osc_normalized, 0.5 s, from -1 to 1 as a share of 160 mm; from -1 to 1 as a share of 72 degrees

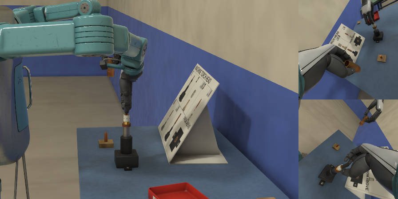R 452 -1 190, 0 -1 -100, 7 100 -1, 25, tips 15 26 124, 24 67 126, 6 67 125. L 425 335 279, 0 0 -100, -79 61 0, 18, tips 16 -30 124, 24 -63 125, 7 -63 124. Base. Camera 302 -1497 545, 14 97 -22, 99 -14 2

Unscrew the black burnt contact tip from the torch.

[-0.002, -0.003, 0.000, 0.001, 0.003, -0.507, 0.48, 0.000, 0.000, 0.000, 0.000, 0.000, 0.000, 0.000, 0.000, 0.000, 0.000, 0.000, 0.000, 0.000, 0.000, 0.000, 0.94, 0.000, 0.000, 0.000, 0.000, 0.000, 0.000, 0.000, 0.000, 0.000, 0.000, 0.000, 0.000]
